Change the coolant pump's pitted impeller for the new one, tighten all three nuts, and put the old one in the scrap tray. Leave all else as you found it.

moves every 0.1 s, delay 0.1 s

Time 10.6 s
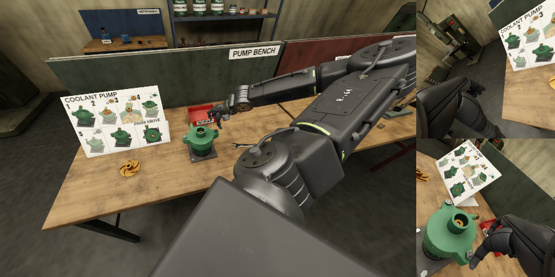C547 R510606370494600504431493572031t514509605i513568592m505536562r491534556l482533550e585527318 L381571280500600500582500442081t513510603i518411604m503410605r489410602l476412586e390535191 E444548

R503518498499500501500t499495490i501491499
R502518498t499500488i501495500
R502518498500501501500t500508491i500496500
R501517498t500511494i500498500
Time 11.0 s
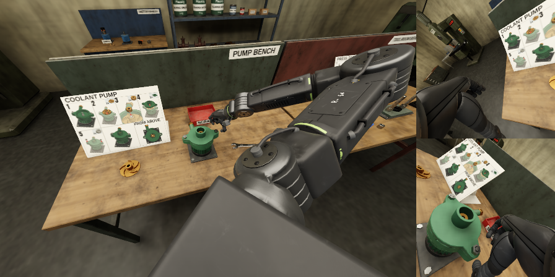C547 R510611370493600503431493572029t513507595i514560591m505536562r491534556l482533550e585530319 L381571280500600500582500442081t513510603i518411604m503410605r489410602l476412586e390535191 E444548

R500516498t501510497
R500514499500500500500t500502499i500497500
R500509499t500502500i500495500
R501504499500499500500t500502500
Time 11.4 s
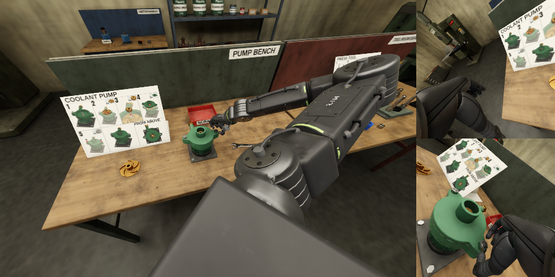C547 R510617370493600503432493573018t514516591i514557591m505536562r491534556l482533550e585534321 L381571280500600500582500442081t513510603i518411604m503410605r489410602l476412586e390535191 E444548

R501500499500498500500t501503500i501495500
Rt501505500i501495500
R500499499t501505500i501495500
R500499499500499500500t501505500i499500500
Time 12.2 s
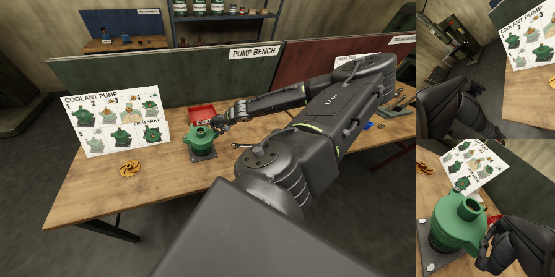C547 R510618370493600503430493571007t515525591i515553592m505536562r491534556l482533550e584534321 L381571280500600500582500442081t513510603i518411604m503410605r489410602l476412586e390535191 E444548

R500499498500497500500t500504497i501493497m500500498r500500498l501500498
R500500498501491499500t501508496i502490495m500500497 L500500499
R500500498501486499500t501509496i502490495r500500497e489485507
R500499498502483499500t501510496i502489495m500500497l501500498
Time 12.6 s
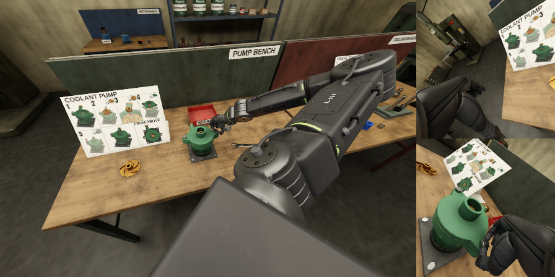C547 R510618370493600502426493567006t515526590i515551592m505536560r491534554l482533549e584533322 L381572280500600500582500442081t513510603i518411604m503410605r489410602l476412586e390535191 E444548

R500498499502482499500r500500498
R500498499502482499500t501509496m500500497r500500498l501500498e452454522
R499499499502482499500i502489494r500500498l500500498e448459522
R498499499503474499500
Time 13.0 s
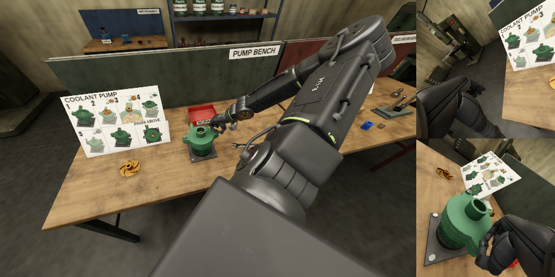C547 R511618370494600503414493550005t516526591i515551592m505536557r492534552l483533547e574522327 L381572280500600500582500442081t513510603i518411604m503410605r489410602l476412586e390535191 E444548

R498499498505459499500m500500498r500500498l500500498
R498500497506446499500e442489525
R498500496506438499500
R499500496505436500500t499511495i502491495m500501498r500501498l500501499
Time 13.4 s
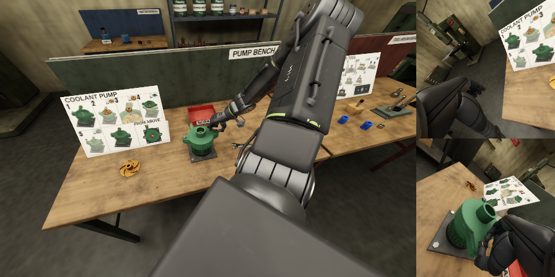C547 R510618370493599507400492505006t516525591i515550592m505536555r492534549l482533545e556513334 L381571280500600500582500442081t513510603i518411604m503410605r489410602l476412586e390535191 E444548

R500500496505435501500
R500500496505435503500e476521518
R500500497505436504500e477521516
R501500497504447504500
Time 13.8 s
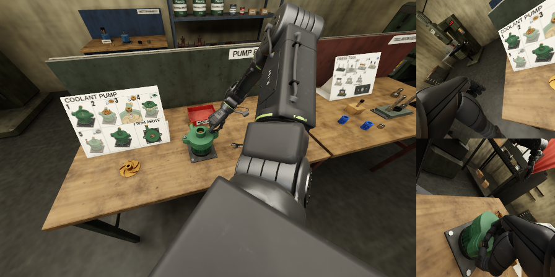C547 R509618369486599505425493434006t515525591i516550592m505537553r492534548l482534544e545517341 L381572280500600500582500442081t513510603i518411604m503410605r489410602l476412586e390535191 E444548

R500500497502466502500
R500500497501484501500t500505498i500495498
R500500498t501500500i500499500
R500500498500500500500t500499500i500501500
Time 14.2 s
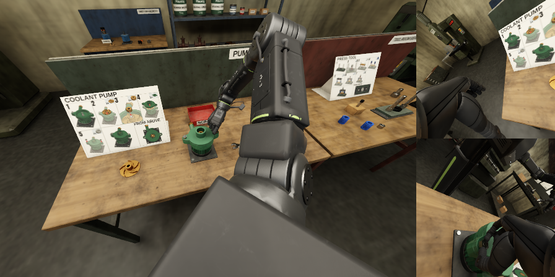C547 R509618368481598502456493411007t515525591i515550592m505537553r492534548l482534544e540521344 L381572280500600500582500442081t513510603i518411604m503410605r489410602l476412586e390535191 E444548

R500500498500502500500t500498500i500502500
R500499498500514499500t499497500i500503500
R500499499498534497500t499497500i500503500
R501499500497552496500t499495500i499506500m500499503r500500502l500500501e517485489
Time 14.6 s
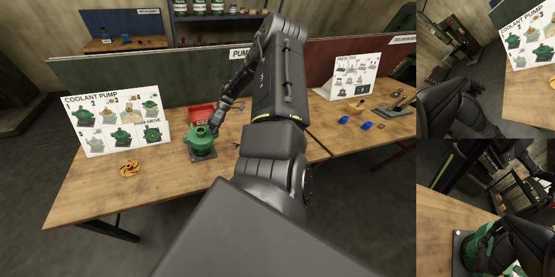C547 R509618368482598503448493415010t515522591i515552592m505537553r492534548l482534544e541521343 L381572280500600500582500442081t513510603i518411604m503410605r489410602l476412586e390535191 E444548

R502499500495562496500t499495500m500500505r500499505l500500503
R503499500494566496500t500497500i499504500m500500505l500499504
R503499500493567498500t500501500m500500505
R503499499493562499500t501503500m500500504r500500502e531490481
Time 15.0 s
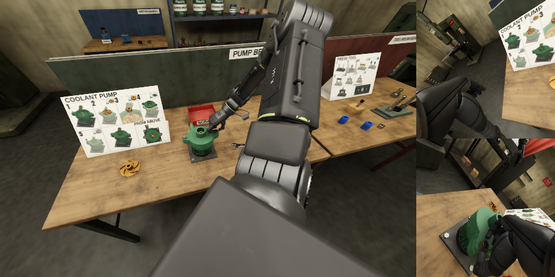C547 R509618369491599507402493479017t514518590i514558592m505537559r492533553l482533547e550514337 L381572280500600500582500442081t513510603i518411604m503410605r489410602l476412586e390535191 E444548

R503499499494555500500t500503500m500500503r500500502l500500501
R504499499495548501500m500500502l500500501e541506482
R504499499496541501500l500500501e554521479
R503500497496531501500r500500501l501500501
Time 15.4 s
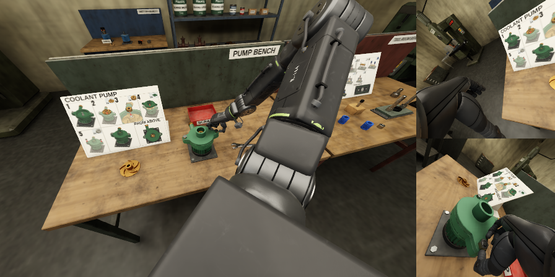C547 R510618370494600505406492534015t514520591i514558592m505537562r492533554l482533548e559513333 L381571280500600500582500442081t513510603i518411604m503410605r489410602l476412586e390535191 E444548

R501500495496522501500l501500501e562550475
R499500495497516501500e549552479
R497500497498515501500l500500501e533544485
R497499499499516501500
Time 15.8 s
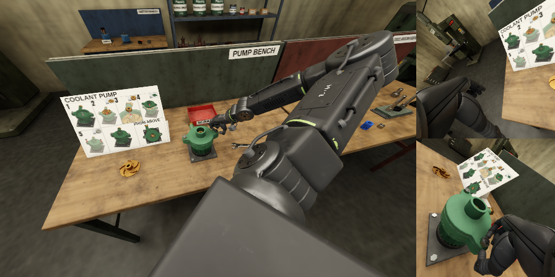C547 R511618369494600502420494560014t514521590i514558592m505537562r492533555l482533549e582530323 L381571280500600500582500442081t513510603i518411604m503410605r489410602l476412586e390535191 E444548

R498499500500517501500e513523493
R500498500500517501500
R501499499499523502500
R502499498498537504500
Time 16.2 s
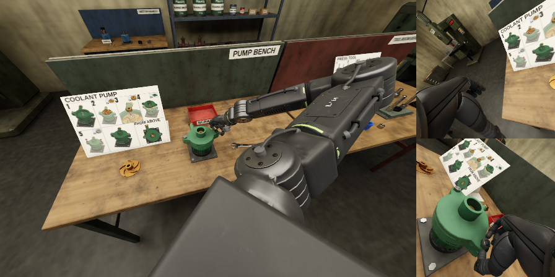C547 R511618369493600502435494576014t514521590i514558592m505537562r492533555l482533550e586537320 L381571280500600500582500442081t513510603i518411604m503410605r489410602l476412586e390535191 E444548

R501499498498552506500
R501498498499562507500
R500498499500559507500
R500498499501544505500
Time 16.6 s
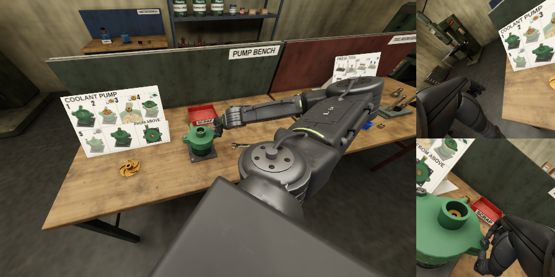C547 R511618369488599506493494600014t514521590i514558592m505537562r492533555l482533550e585547323 L381571280500600500582500442081t513510603i518411604m503410605r489410602l476412586e390535191 E444548

R500498498501527502500
R501499497501517501500
R501500497501513500500
R500500498500511501500
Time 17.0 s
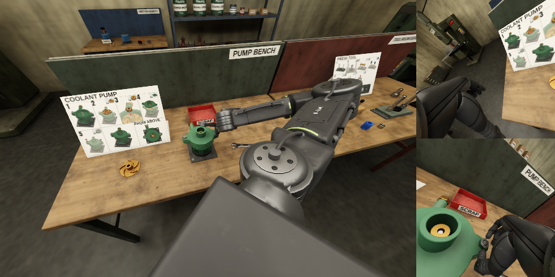C547 R511618369487599510519493598014t514521590i514558592m505537562r492533555l482533550e583548326 L381571280500600500582500442081t513510603i518411604m503410605r489410602l476412586e390535191 E444548

R500500498500511501500
R500499499500511501500
R501499499501511501500
R501499499501511501500t501500500e487490512 Le500500500
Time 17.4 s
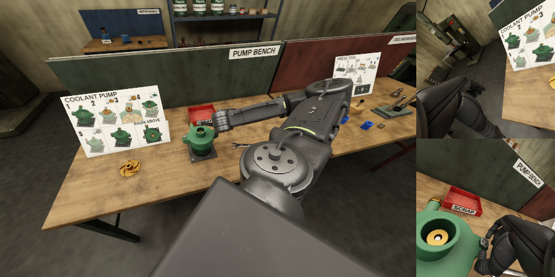C547 R511618369487598512532493595014t514521590i514558592m505537562r492533555l482533550e580549329 L381571280500600500582500442081t513510603i518411604m503410605r489410602l476412586e390535191 E444548

R501499499501511501500e482480514
R501499498500511501500e477473516
R499500498500509501500e479478514
hold
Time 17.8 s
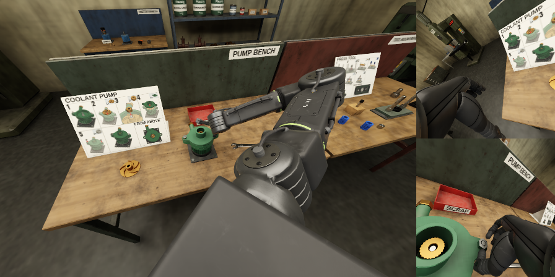C547 R512618369488598514544493589014t514521590i514558592m505537562r492533555l482533550e575545333 L381572280500600500582500442081t513510603i518411604m503410605r489410602l476412586e390535191 E444548

R498500498
hold
Rt500505500i500495500
hold
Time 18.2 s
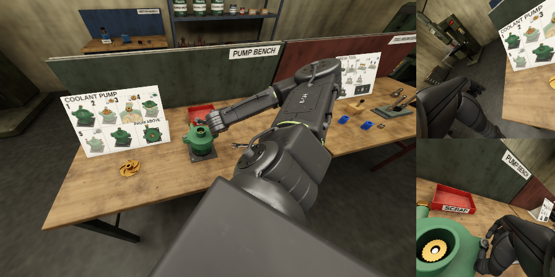C547 R511618369488598515547493588013t515522590i514558592m505537562r492533555l482533550e572541335 L381571280500600500582500442081t513510603i518411604m503410605r489410602l476412586e390535191 E444548

R500499499500499500500i501495500
R500499499500498500500i501495500
R501499499i501495500
Rt500498500i500499499
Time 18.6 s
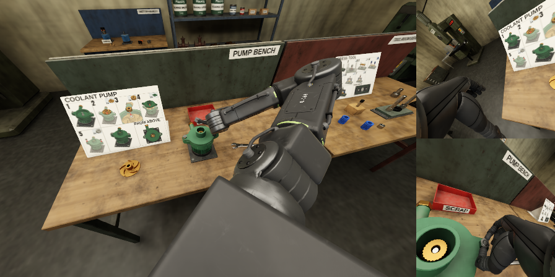C547 R511618369488598514546493589007t514525590i515553592m505537562r492533555l482533550e572541335 L381571280500600500582500442081t513510603i518411604m503410605r489410602l476412586e390535191 E444548

Rt500502498i500496497m500500499r500501499l500500499
Rt501507496i501493495m500500497r500500497l500500498
Rt501508496i502491495l501500498
Rt501508497i502490496m500500497l501500498
R500499498500497500500t501509497m500500497r500500498l501500498
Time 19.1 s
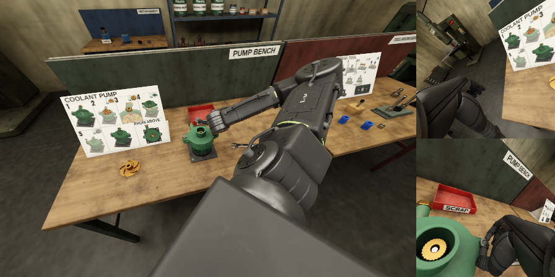C547 R511618369488598514545493589006t515526589i515551591m505537559r492533553l482533548e572540335 L381571280500600500582500442081t513510603i518411604m503410605r489410602l476412586e390535191 E444548

R500499499500480498500r500500498
R499499500499460495500m500500497r500500498l500500498
R499499501499444493500r500500498l500500498
R499499501500436493500
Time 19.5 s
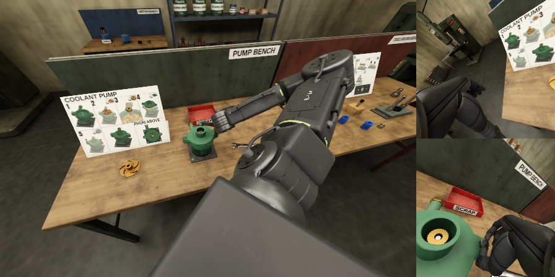C547 R511618369487599510519493598006t514526590i516551592m505537556r492533551l483533546e574536333 L381571280500600500582500442081t513510603i518411604m503410605r489410602l476412586e390535191 E444548

R499498500502434493500i501490495m500500498r500501498l500501498
R499499499503433493500
R499499499504433494500
R499499499505433494500m500501499r499501499l500501499
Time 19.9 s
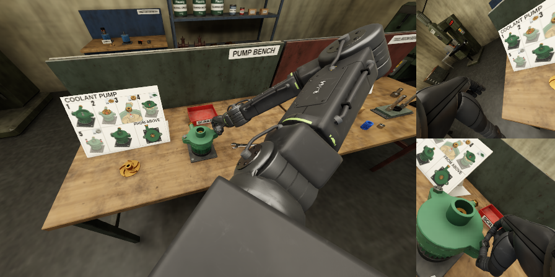C547 R510618370492600503437493577005t514526590i515550592m505537554r492534548l482534544e575523327 L381571280500600500582500442081t513510603i518411604m503410605r489410602l476412586e390535191 E444548

R499499498506433496500
R500499498507434497500e494510511
R500499497507434499500
R500499497508434500500r500501499
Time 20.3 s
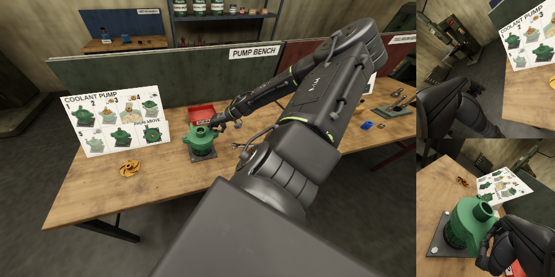C547 R510618370493600505402492519006t515525590i515550591m505538553r491535548l482535543e573523328 L381571280500600500582500442081t513510603i518411604m503410605r489410602l476412586e390535191 E444548

R500499497507434501500
R500499497507434502500
R500499497506434503500
R501499497505437504500
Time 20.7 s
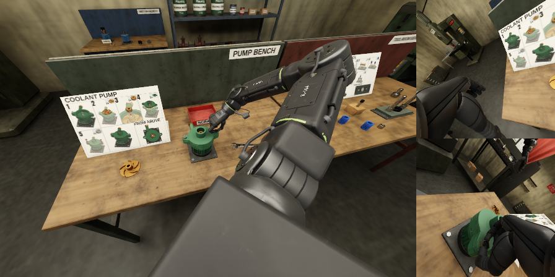C547 R509618369486599506423493436006t515525590i515550591m505538553r491536547l482535543e570535335 L381572280500600500582500442081t513510603i518411604m503410605r489410602l476412586e390535191 E444548

R501499497503454504500
R500499498502474502500t500508496i501493496
R500499498t500503499i501497499
R501499498500498500500t500499500i500501500
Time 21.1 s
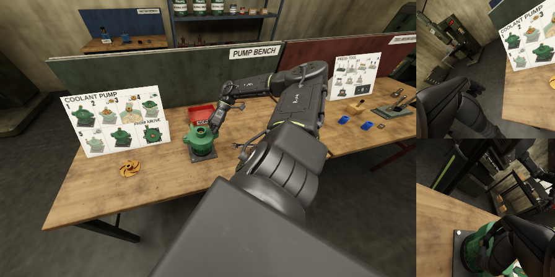C547 R510618368482598502455493411006t516525590i515550591m505538553r491536547l482535543e568543338 L381572280500600500582500442081t513510603i518411604m503410605r489410602l476412586e390535191 E444548

R501499498500501500500
R500499498500505500500t500498500i500502500
R500499499499521499500t500497500i500502500
R500499499498541497500t500494500i499506499m500500501r500500501l500500501
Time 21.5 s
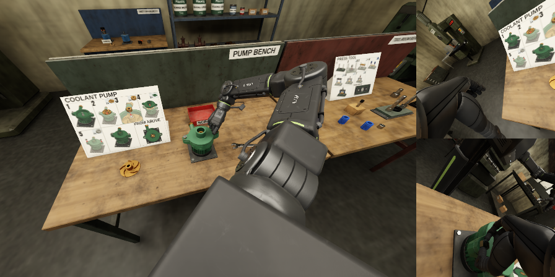C547 R509618368482598502453493412009t515524590i515552592m505538553r491536547l482535543e567544339 L381572280500600500582500442081t513510603i518411604m503410605r489410602l476412586e390535191 E444548

R501499500496557496500t499494501i499506500m500499504r500500503l500500502
R501499500494565496500t499496500m500498506r500499503l500499502
R502499500493567497500m500499506r500498505l500498505
R503499501493568498500t500502500m500500505r500499504
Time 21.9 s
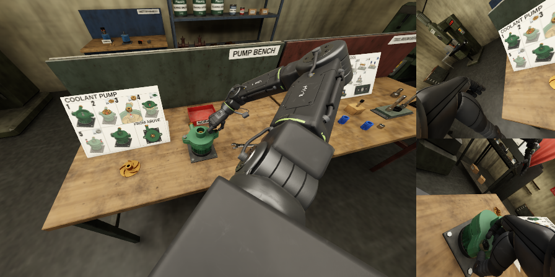C547 R509618369490599506406493467017t514518590i514558592m505536559r492534551l482534546e571529333 L381572280500600500582500442081t513510603i518411604m503410605r489410602l476412586e390535191 E444548

R503499500493568500500r500500503l500500503
R503499499493568501500m500500502r500500502l501500501
R503499498493568503500m500500501r500500502l501500501
R504499498494567504500t500501500e509499491
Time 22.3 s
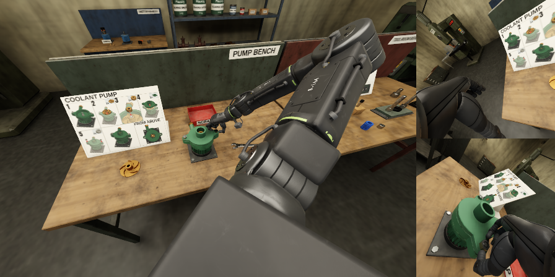C547 R510618370494600503410493544015t514520591i514558592m505536562r492534554l482533549e573522328 L381572280500600500582500442081t513510603i518411604m503410605r489410602l476412586e390535191 E444548

R504499498495567505500l500500501e510507495
R504499497496567506500e506515502
R503499497497567507500
R503499496498567507500
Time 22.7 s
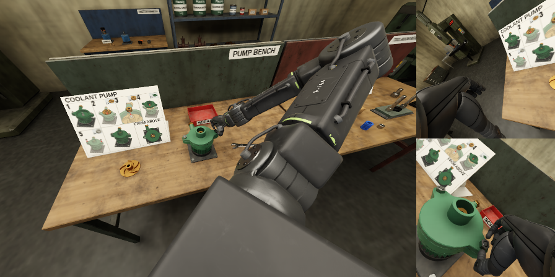C547 R511618370490599503459493591014t514520591i514558592m505536562r492534555l482533550e576524327 L381572280500600500582500442081t513510603i518411604m503410605r489410602l476412586e390535191 E444548

R502499496500567507500
R501500495501565507500
R500500495502547504500
hold
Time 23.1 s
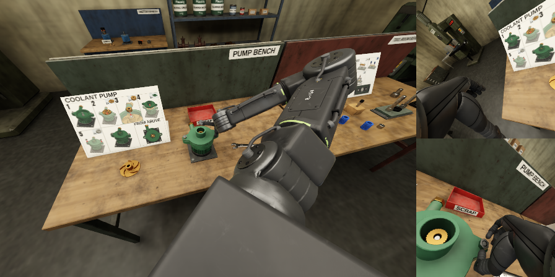C547 R512618369487598512539494592014t514521590i514558592m505536562r492534555l482533550e573538334 L381572280500600500582500442081t513510603i518411604m503410605r489410602l476412586e390535191 E444548

R500499497501510500500
Rt500501500i500498500
Rt501504500i501495500
R500499499
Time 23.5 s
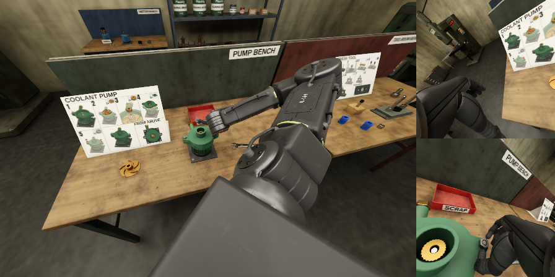C547 R512618369488598514547493588013t514521590i514557592m505536562r492534555l482533550e572541335 L381572280500600500582500442081t513510603i518411604m503410605r489410602l476412586e390535191 E444548

R500499500500499500500t500504500i500495500
R500500499500498500500i500495500
R500500499t500501500i501495500
Rt500498499i500499499
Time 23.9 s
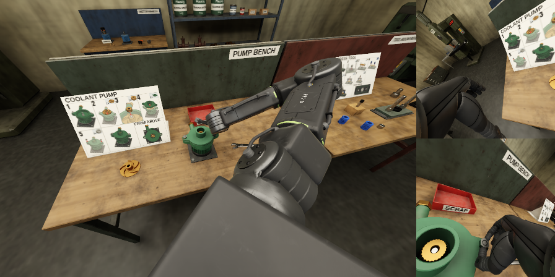C547 R511618369488598514545493589007t515525590i515552592m505536562r492534555l482533550e572541335 L381572280500600500582500442081t513510603i518411604m503410605r489410602l476412586e390535191 E444548

Rt500502498i501495497m500500499r500500499l500500499
Rt500507497i501492495m500500497r500500497l501500498
hold
Rt500503499i501496498m500500497l501500498
R500499499500490499500i500497499m500500497r500500498l500500498
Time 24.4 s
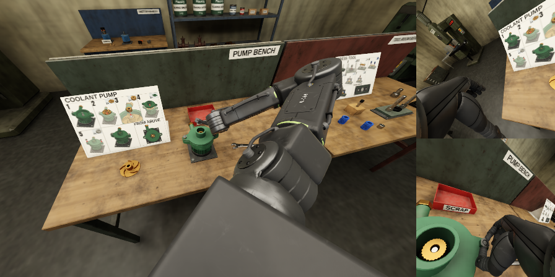C547 R511618369488598514545493589006t515525590i515551591m505536559r492534552l483533548e572541335 L381572280500600500582500442081t513510603i518411604m503410605r489410602l476412586e390535191 E444548

R500499500500470497500r500500498
R500499501499451495500t500502499m500500497r500500498l500500498
R500498501500439493500i501496498r500500498
R500498501501434492500t500503499i501495497m500500498r500500498l501501498
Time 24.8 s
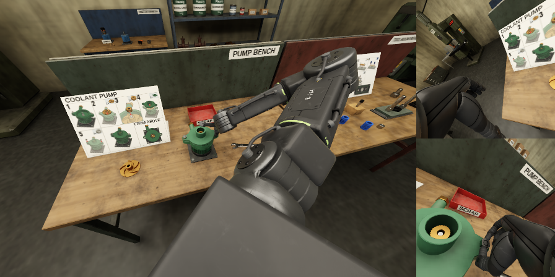C547 R511618370487599508511493599006t515526589i515551591m505536556r492534550l482533546e574535332 L381572280500600500582500442081t513510603i518411604m503410605r489410602l476412586e390535191 E444548

R499498500503433493500t500504499i501494497m500501498r500501498
R499498500504433493500t500505498i501493497l500501499
R499498499505433494500t501507498l500501499
R499498499505433495500t501508496i501492496m500501499r500501499
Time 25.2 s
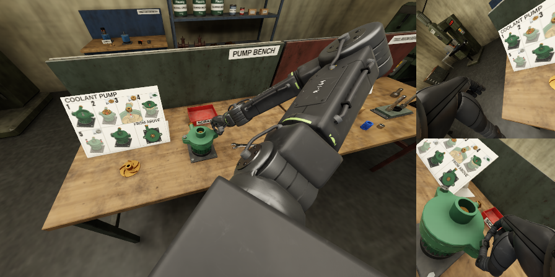C547 R510618370492600503438492578006t514525590i515550591m505537554r492535548l482534544e575524327 L381572280500600500582500442081t513510603i518411604m503410605r489410602l476412586e390535191 E444548

R499498498506433496500t501508497l500501499
R499498498507433498500t502510496i502490496e493514513
R499498497507433499500t501510496r499501499
R500499497507434500500
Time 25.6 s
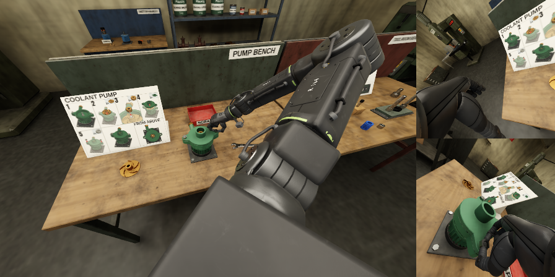C547 R510618370493600505401493510006t515525590i515550591m505538553r492535548l482535543e573523329 L381572280500600500582500442081t513510603i518411604m503410605r489410602l476412586e390535191 E444548

R500499497507434502500
R500499497507434503500
R500499497506434505500
R501499497504443504500
